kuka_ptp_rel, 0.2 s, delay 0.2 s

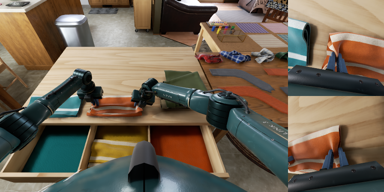R joints 62 1 -91 43 -108 46 48, 584 33 820, 26 30 -92, 0 -95 -31, 18. L joints 49 24 -50 53 47 -77 19, 585 264 832, 10 1 -99, 1 -100 -1, 7. Torso joints 495. Base. Head 0 48. Camera 108 0 1421, 67 0 -74, 0 -100 0

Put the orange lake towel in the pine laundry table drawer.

R: PTP_REL {A1 -0.10, A2 -0.68, A3 0.17, A4 -1.16, A5 0.30, A6 -0.16, A7 -0.69}
R: GRIP(8.5)
L: PTP_REL {A1 0.03, A2 -0.05, A3 -0.01, A4 -0.10, A5 0.00, A6 0.01, A7 -0.03}
L: GRIP(7.0)
